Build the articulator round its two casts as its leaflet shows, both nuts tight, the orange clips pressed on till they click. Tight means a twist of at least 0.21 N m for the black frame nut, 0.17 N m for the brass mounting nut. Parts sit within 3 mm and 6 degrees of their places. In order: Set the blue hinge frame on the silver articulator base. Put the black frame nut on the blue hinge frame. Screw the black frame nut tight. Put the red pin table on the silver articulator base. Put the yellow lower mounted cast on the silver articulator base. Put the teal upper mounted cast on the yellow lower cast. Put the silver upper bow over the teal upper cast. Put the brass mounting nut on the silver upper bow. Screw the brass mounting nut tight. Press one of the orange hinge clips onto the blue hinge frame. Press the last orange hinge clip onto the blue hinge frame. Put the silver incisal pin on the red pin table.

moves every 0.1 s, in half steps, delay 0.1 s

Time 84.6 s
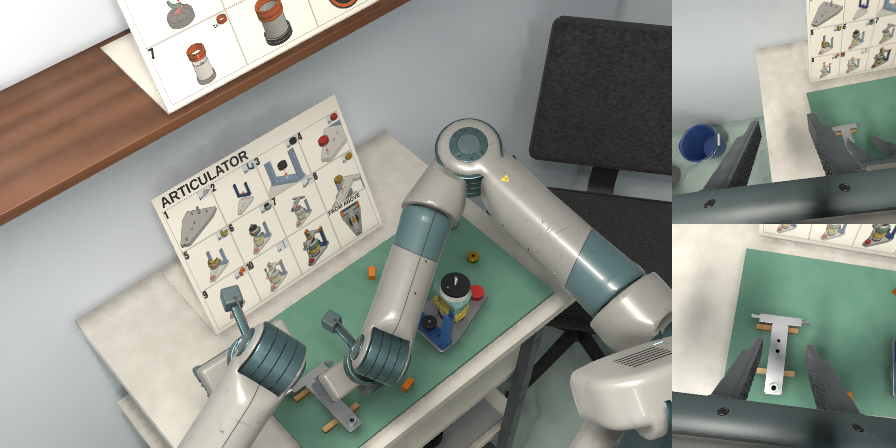C551 R488859458471588537577498564056e544770504 L449799432464581545577499563062e436782337

hold
L502498499499498498503
R502500499
L502498499500500500495
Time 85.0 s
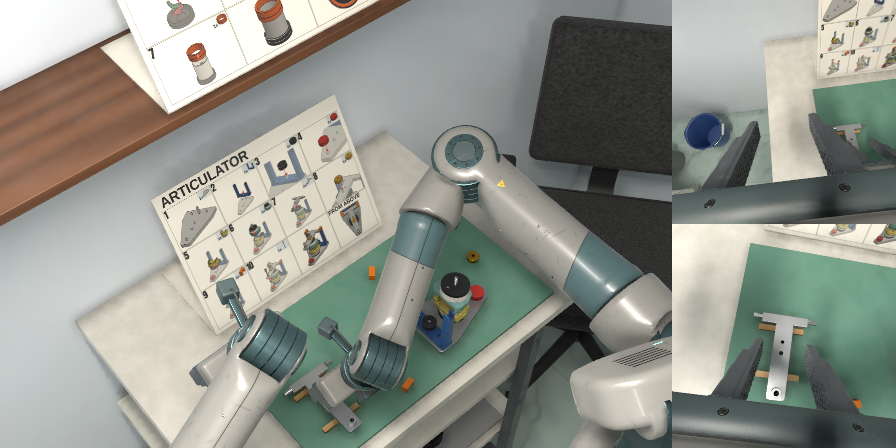C551 R487862459470588537576499564056e544773504 L448799432463583543575500566065e436779337

hold
hold
hold
hold
L504496499
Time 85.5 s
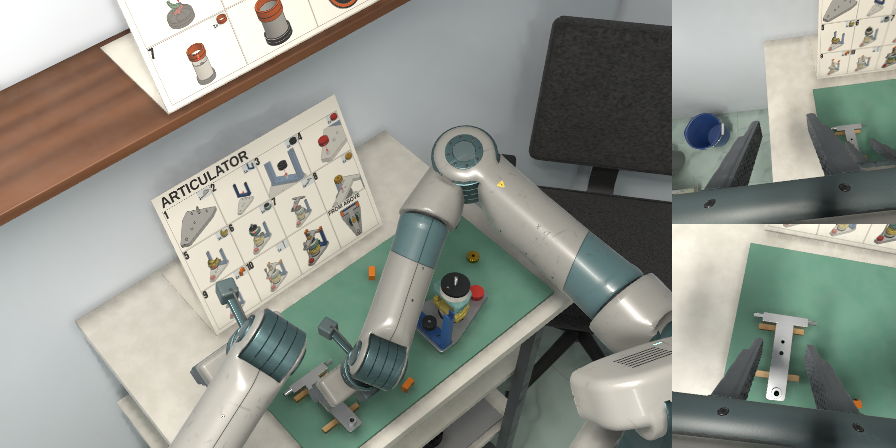C551 R487862459470588537576499564056e544773504 L448799432463583542575500566060e436779337

R504498501 L506496498
hold
hold
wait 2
R501514502
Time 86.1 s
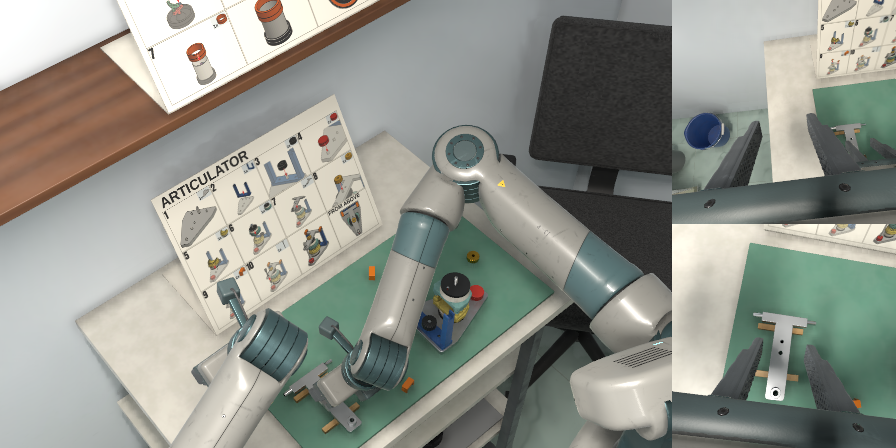C551 R487862459470588537576499564056e544773504 L449799432463583542575500566060e436779337

R497530505501500502500
R494550508
R491560511e494546502
R493558511e497540505
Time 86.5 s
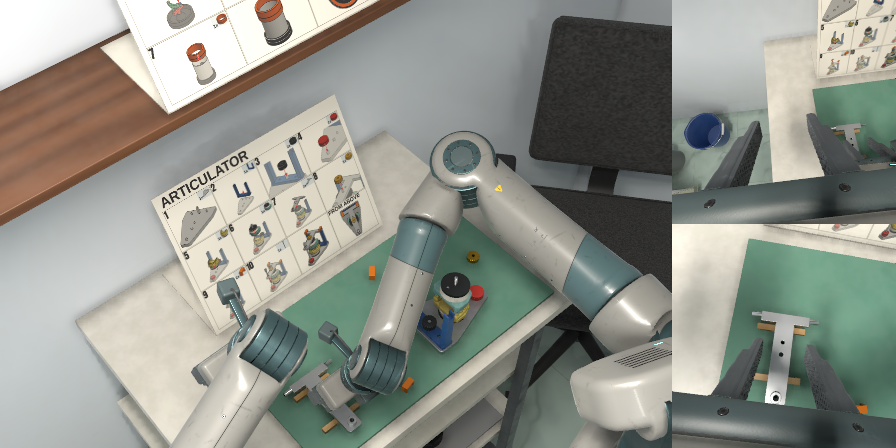C551 R486869460470588537577499564056e544778504 L449799432463583542575500566060e436779337

R495546510e499530504
R497526505
R501512502
hold
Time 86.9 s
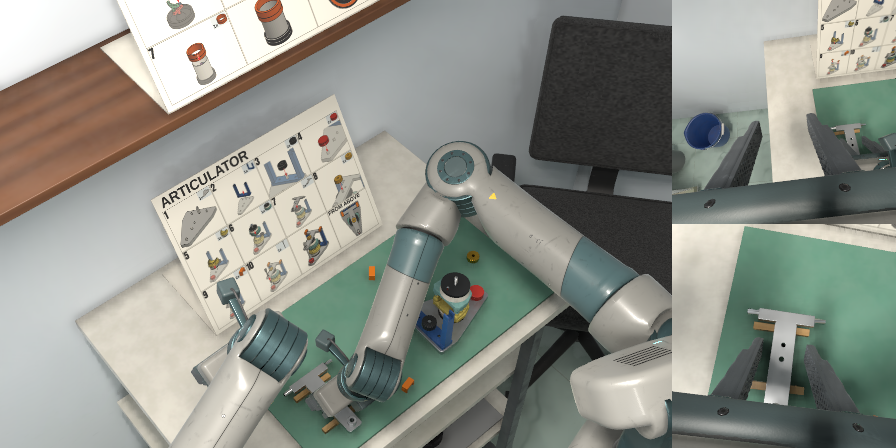C551 R485875461470588537577499564056e543782504 L449799432463583542575500566060e436779337

hold
hold
R502498499498500501462
hold
hold
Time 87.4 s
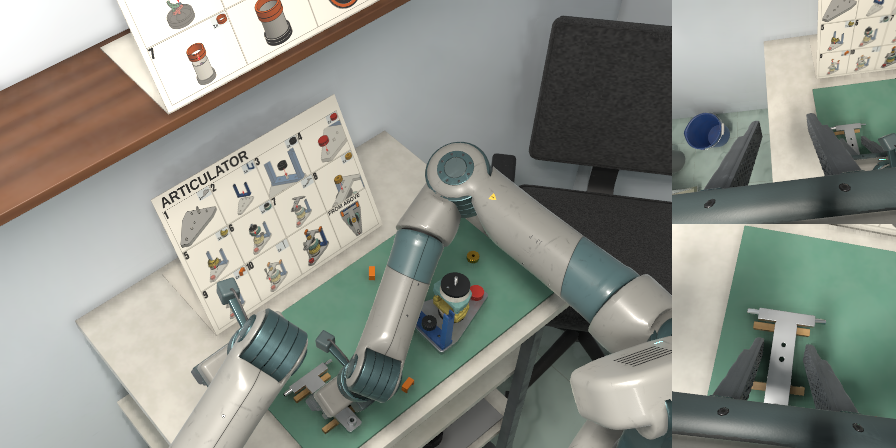C551 R485876461469588537576500564029e543782505 L449799432463583542575500566060e436779337

hold
R502488499
R502472499
R502444499
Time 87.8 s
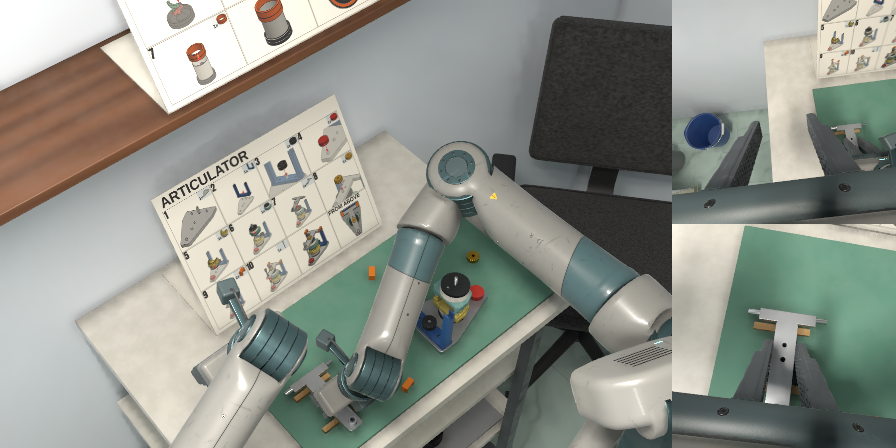C551 R485874462469588536576500564030e544781505 L449799432463583542575500566060e436779337

R502418499
R508398504500496500500e526428511
R516388510500488500500e543416518
R530394522502478499500
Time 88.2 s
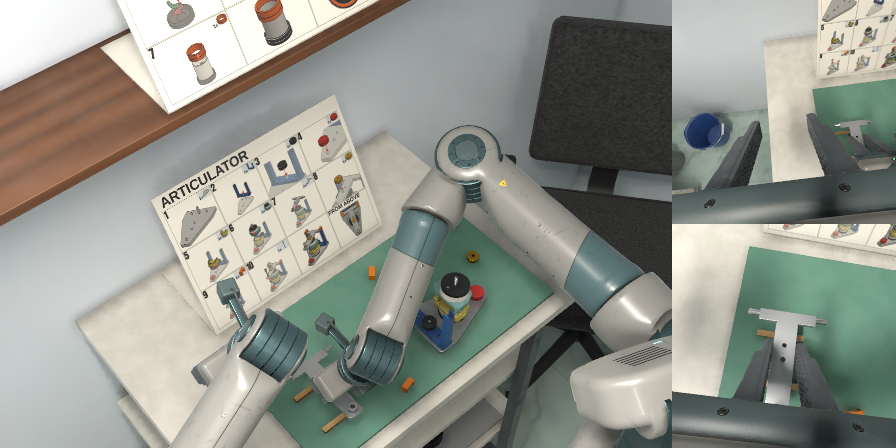C551 R486859462469588536575500566030e548770507 L449799432463583542575500566060e436779337

R543414531500466500500
R554438540500460500500
R558460545500456500500
R558472545500454500500e631488560
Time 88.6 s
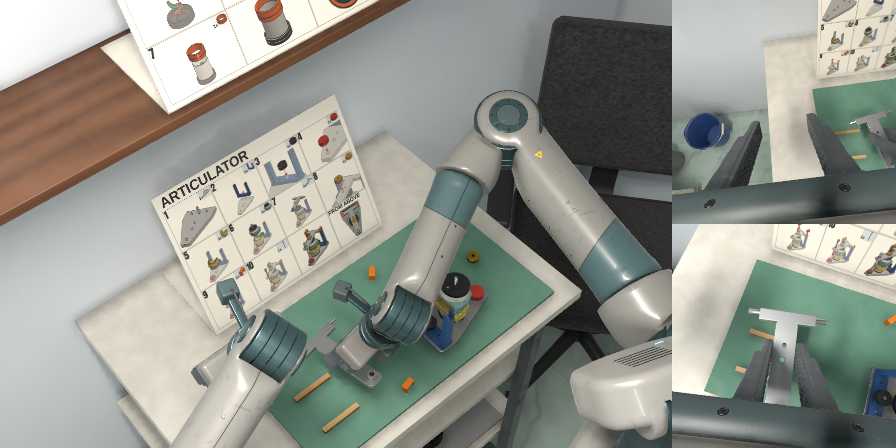C551 R493847468461588528559500581030e565762516 L449799432463583542575500566060e436779337

R559482542500454500500
R559484542500454500500
R560488540500454500500
R559488542500454500500
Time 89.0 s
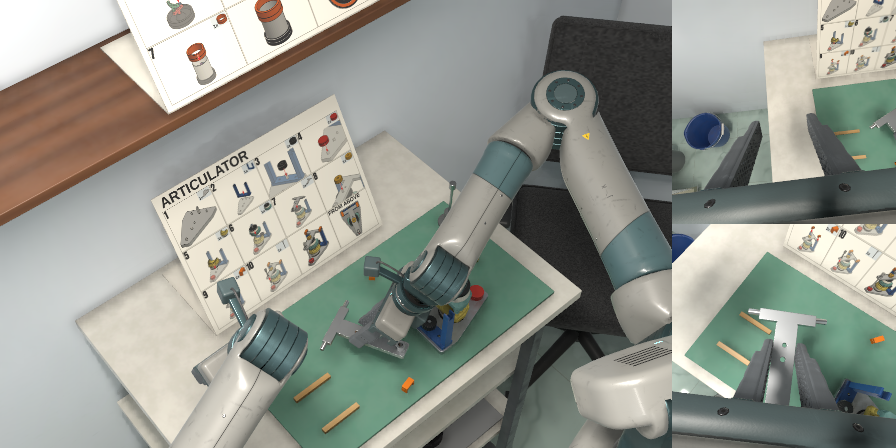C551 R503845476455588517535500594030e589763525 L449799432463583542575500566060e436779337

R561488542500454500500e641516523
R561488542500456500500e639516516
R560486540500456500500e635518509
R560488540500454500500e630520502
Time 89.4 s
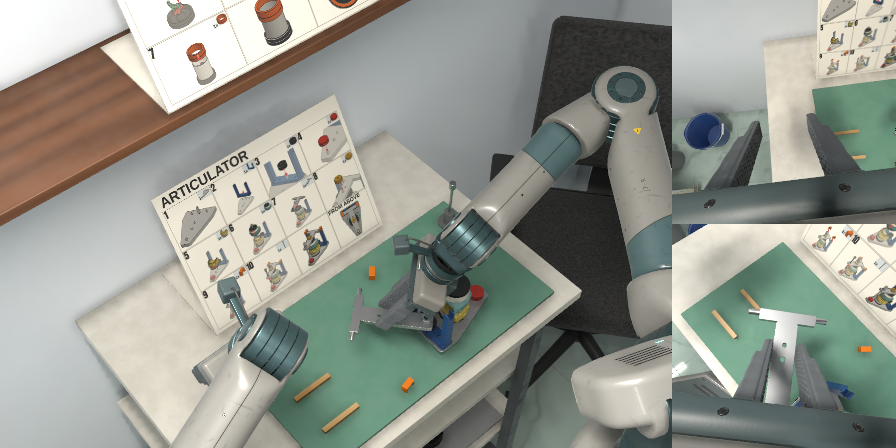C551 R513843483453588504509500600030e613766528 L449799432463583542575500566060e436779337

R560486540500454500500
R561488542500454500500
R561486542500454500500
R561488542500454500500
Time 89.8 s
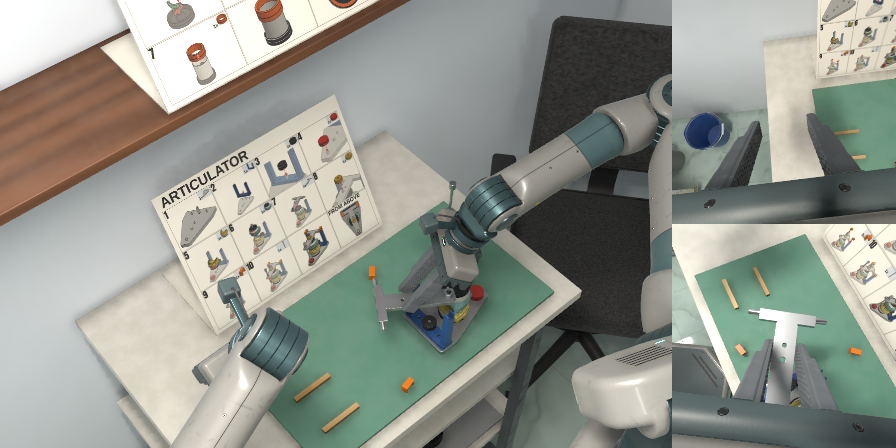C551 R524841490453588491482500598030e634770527 L449799432463583542575500566060e436779337

R560486540502454499500
R562488539502452499500
R562490539502452499500
R562494539500454500500
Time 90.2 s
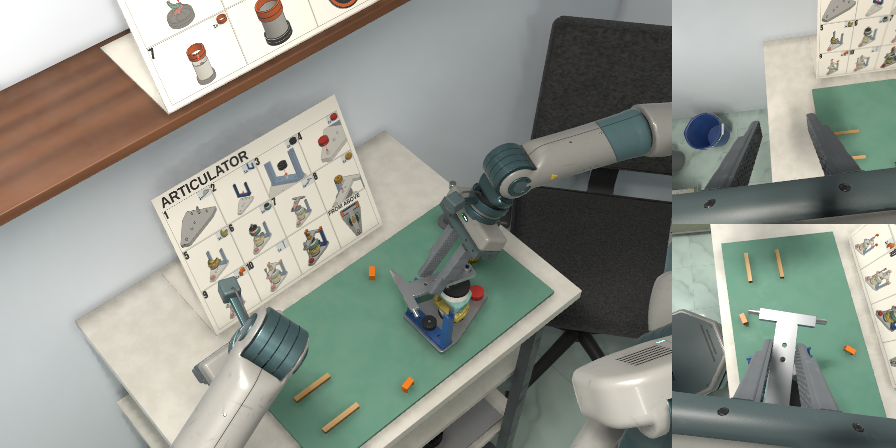C551 R534840498457588479456500590030e647776524 L449799432463583542575500566060e436779337

R557498537500458500500
R546506528500468500500
R528518516502480499500
R514522506502490499500 L501498496
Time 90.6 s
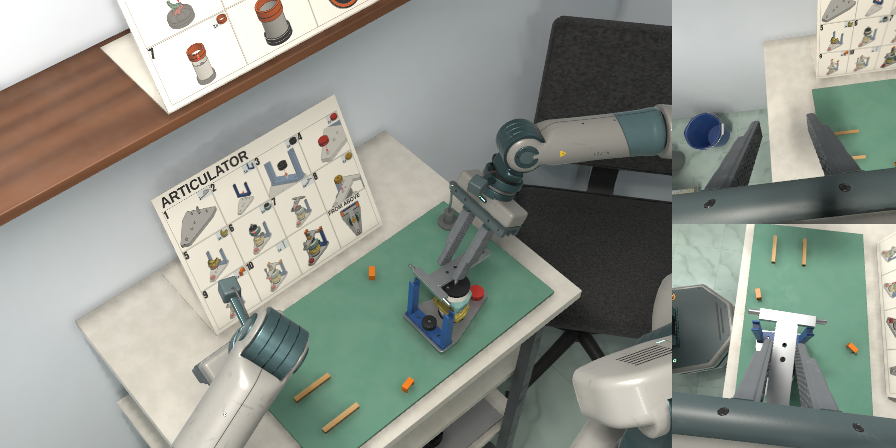C551 R542841503462588471439500579030e653780522 L449799433463583542575500566060e436779337

R506516500
hold
hold
hold
